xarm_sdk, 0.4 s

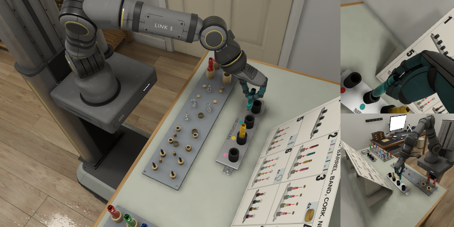R 575 100 981, 0 0 -100, 100 7 0, 1, tips 12 30 104, 20 50 105, 5 37 102. Base. Camera 731 -416 1636, -39 45 -80, 84 53 -12
arm.set_servo_cartesian([575.1, 100.1, 981.3, -179.8, 0.1, 93.8])
arm.set_gripper_position(5)
arm.move_thumb(12.2, 30.3, 103.6)
arm.move_index(19.7, 50.1, 105.4)
arm.move_middle(4.8, 36.7, 102.5)
base.move(0.0, 0.0, 0.0)

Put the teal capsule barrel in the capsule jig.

arm.set_servo_cartesian([587.8, 83.3, 963.0, -180.1, 0.2, 93.8])
arm.set_gripper_position(0)
arm.move_thumb(14.2, 32.3, 102.6)
arm.move_index(18.7, 44.1, 103.4)
arm.move_middle(4.8, 38.7, 103.5)
base.move(0.1, 0.0, 0.0)
